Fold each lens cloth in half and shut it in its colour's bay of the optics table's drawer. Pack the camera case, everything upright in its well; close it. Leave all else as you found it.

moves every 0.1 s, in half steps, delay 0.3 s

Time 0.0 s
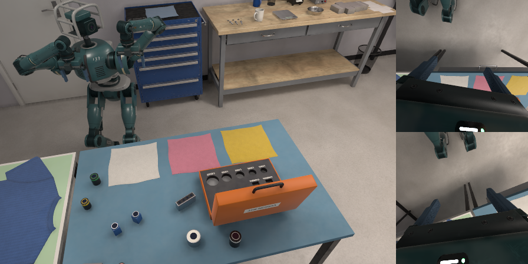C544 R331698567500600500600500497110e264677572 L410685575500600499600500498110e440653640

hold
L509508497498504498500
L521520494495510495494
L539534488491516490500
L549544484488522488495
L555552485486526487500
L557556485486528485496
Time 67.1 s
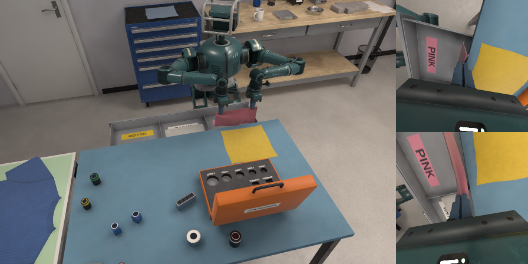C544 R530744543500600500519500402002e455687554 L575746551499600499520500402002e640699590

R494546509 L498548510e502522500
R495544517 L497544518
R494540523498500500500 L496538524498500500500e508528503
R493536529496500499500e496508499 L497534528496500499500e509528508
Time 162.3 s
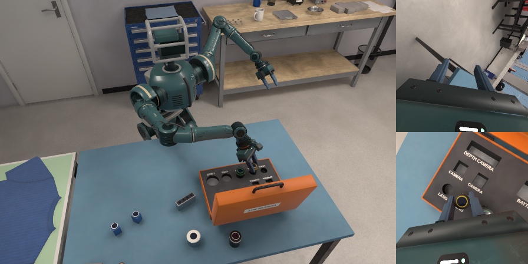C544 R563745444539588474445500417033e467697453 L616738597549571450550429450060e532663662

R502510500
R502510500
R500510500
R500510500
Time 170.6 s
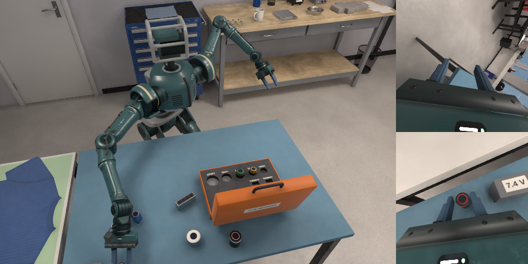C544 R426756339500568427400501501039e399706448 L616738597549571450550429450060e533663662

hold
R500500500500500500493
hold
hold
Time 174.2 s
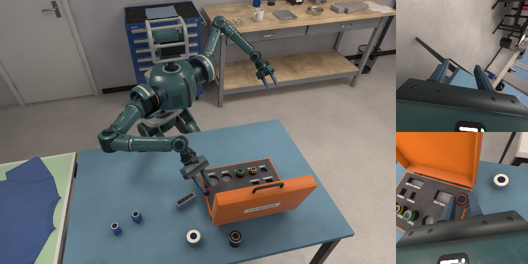C544 R509730407550568446426501432029e407696445 L616738597550571450550429450060e532663662

R529498519500492500500
R562496539500484500500
R581496548500482500500e560486492
R583500549500482500500e566484493
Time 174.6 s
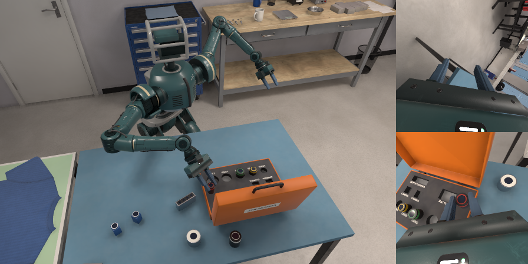C544 R512730408551568447428501431029e410696444 L616738597549571450550429450060e532663662

R583500549500482500500
R581504550500480500500
R583502551500480500500
R583498551500480500500
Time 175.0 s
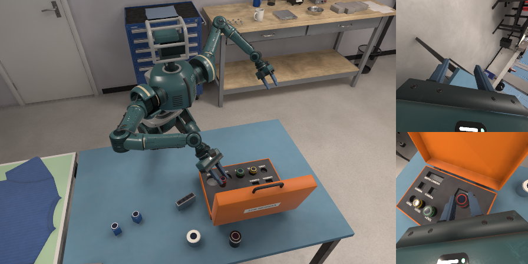C544 R529729418558568455438501422029e424693443 L616738597550571450550429450060e533663662

R583500551500482500500e571494510
R583500549500482498500e571494514
R585498551500480498500e570498516
R582500553500480500500e572502518
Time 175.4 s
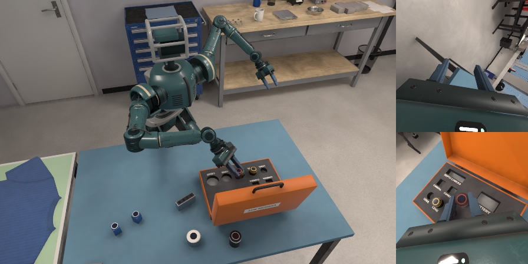C544 R547730429563569464450501414029e439693444 L616738597549571450550429450060e533663662

R580502552498482500500e571504522
R577502550498482498500e567506526
R562518539500486498500
R544532526500490500500
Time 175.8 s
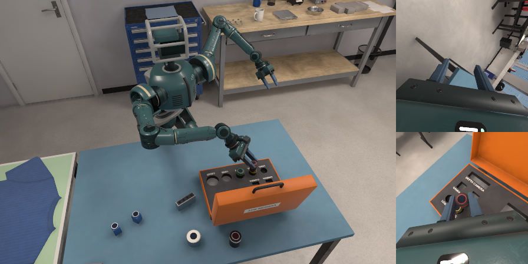C544 R565730440568569473462501407029e455693448 L616738597550571450550429450060e533663662

R524540512500494500500
R508538501
R499532496
R496528497
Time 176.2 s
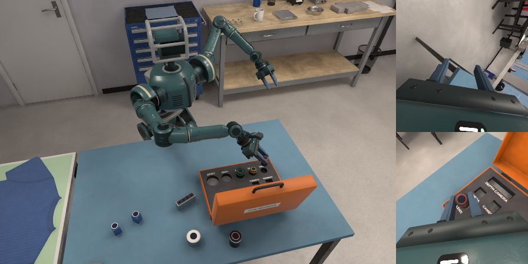C544 R577735447570568479471501404029e464697452 L616738597549571450550429450060e532663662

R498522500
R498516500
R498512500
R498508500
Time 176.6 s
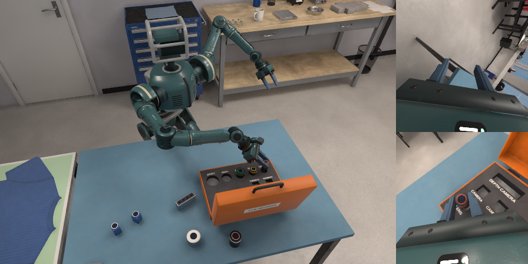C544 R577742447570568480472501404029e464700451 L616738597549571450550429450060e532663662

R500504500
hold
hold
hold
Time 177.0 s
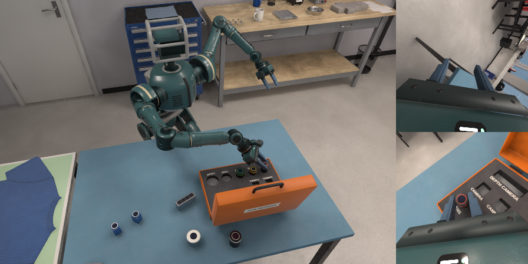C544 R577744447570568480472501404029e464701451 L616738597549571450550429450060e532663662

R500500502
R500502502
R500506500
R500510500
R500512502
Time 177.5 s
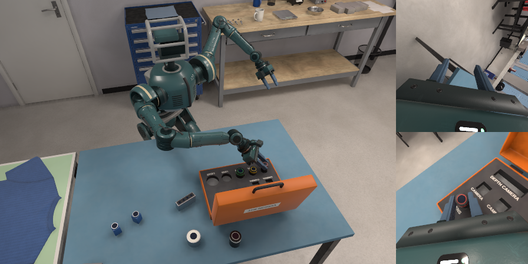C544 R577744447570568480472501404029e464701451 L616738597549571450550429450060e532663662

R500512502
R500512500
R500510500
R500510500
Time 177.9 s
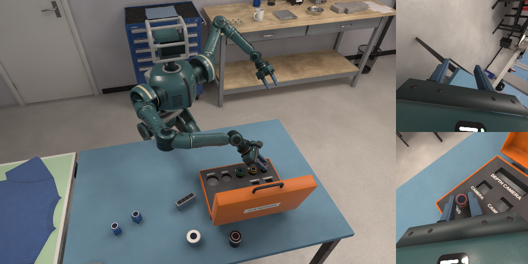C544 R577747447570568480472501404029e464702451 L616738597549571450550429450060e532663662

R500510500
R500512498
R502512500
R502508500
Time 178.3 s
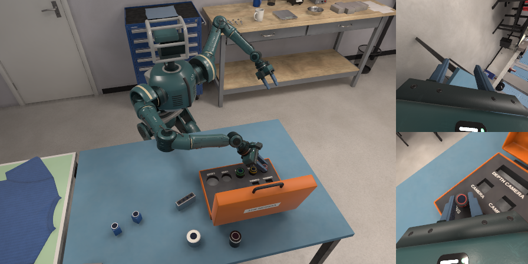C544 R577749447570568480472501404029e464704451 L616738597549571450550429450060e532663662

hold
hold
R500506500500500500514
R500506500500500500507
hold
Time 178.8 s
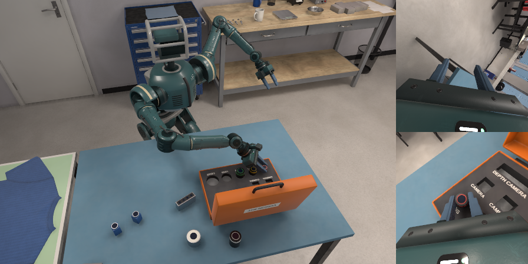C544 R577750447571568480472501404029e464704452 L616738597550571450550429450060e532663662

hold
hold
hold
R500474502
R499448504
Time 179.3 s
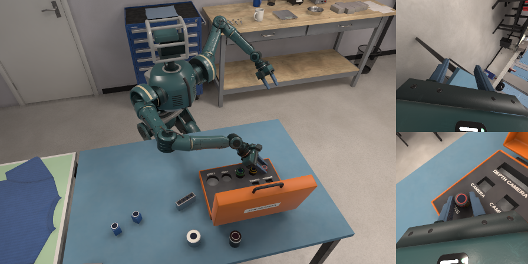C544 R577751447571568480472501404036e464705452 L616738597549571450550429450060e532663662

R500432502
R500438500e500462502
R502458500
hold
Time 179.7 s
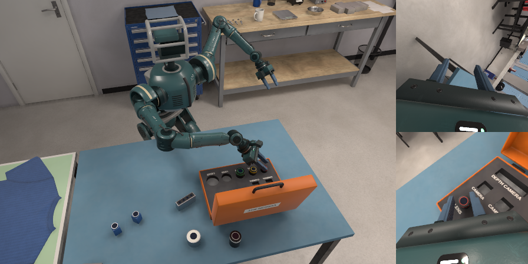C544 R577742448571568480472501404036e464701451 L616738597549571450550429450060e532663662

R500500500
hold
R496500499500500500505
R481498491500504500500
R461496477500510500505
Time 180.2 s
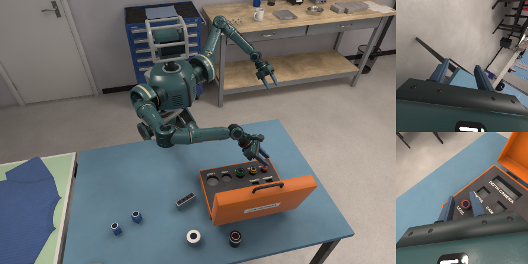C544 R577737448571568480472501404036e464697452 L616738597549571450550429450060e533663662

R438494461500516500500
R419492450500520500503
R412490442500522500500
R413490440500522500504
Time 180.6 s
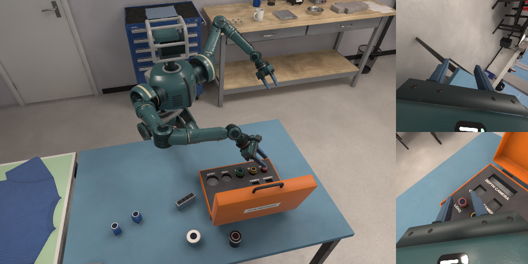C544 R572736445570568476467501406042e457696448 L616738597549571450550429450060e533663662

R412492442500522500500e425490485
R409492448500522500504
R409490450500522502500
R409492448500522502504
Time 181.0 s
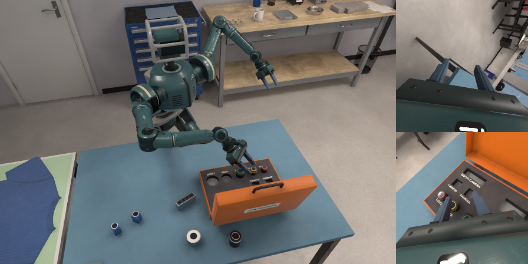C544 R555734434566568467454501411049e444696445 L616738597549571449550429450060e533663662

R412494444500522500500
R412494442500522500504e429500502
R411494442500522500500e432498507
R411496442500522500503e434504509
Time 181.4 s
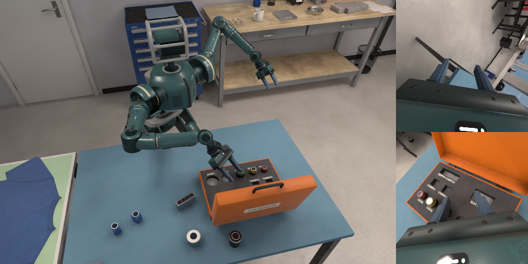C544 R533732421558568455439501421057e424695443 L616738597549571449550429450060e532664662

R410496444500522500500e435508511
R410494446500522500504e437508514
R409494448500522502500e438508516
R409494448500522502503e444508517
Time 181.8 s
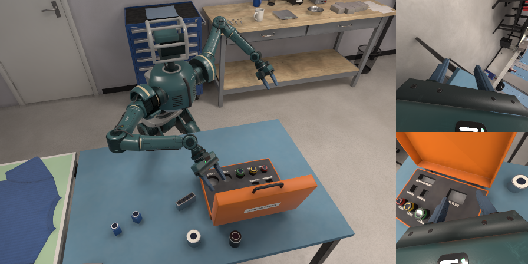C544 R517731411552567447428501431064e413695444 L616738597549571450550429450060e532664662

R412494446498520500500e446510519
R414498443498518500500
R415502441500516500500
R417506441500514500504
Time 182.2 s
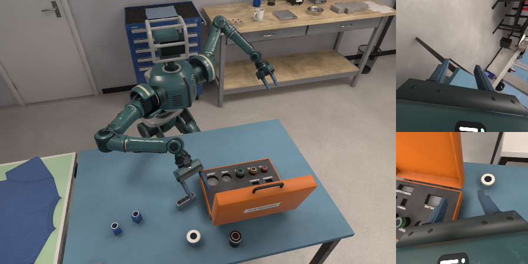C544 R495729398541567439417501445071e397698448 L616738597549571450550429450060e533663662

R415506441498514500500
R413504440498514500500
R412502442500514500500
R412500442500514500505
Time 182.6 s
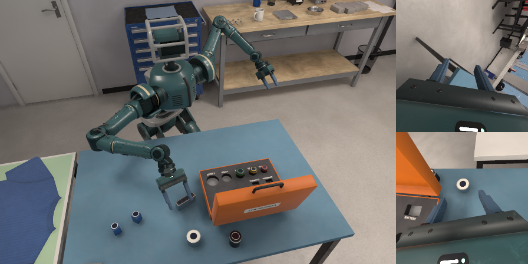C544 R476730386534567434411501454075e388701453 L616738597549571450550429450060e533663662

R412502444498514500500
R414506447498514500500
R413506449498514500500
R413504449500514500504
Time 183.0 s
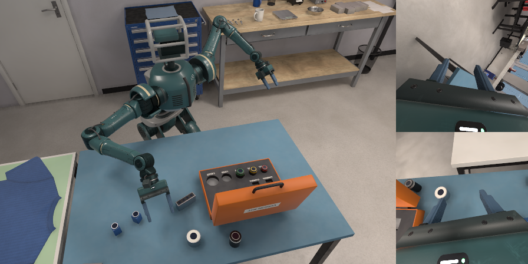C544 R458730373528566430407501464080e382702457 L616738597549571450550429450060e533663662

R416502447500514500500
R416502445498514502500
R414502445498514502500
R412502446498516500505
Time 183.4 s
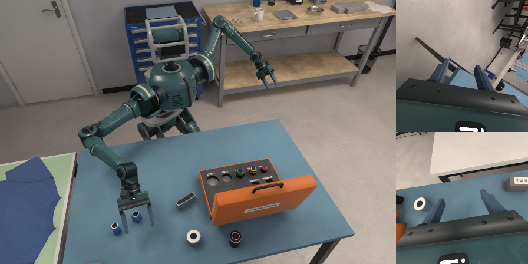C544 R439732362521566428404501473084e379703459 L616738597549571450550429450060e533663662

R414504445498516500500
R414508443498514500500
R416508445498514500500
R419510450500514500503
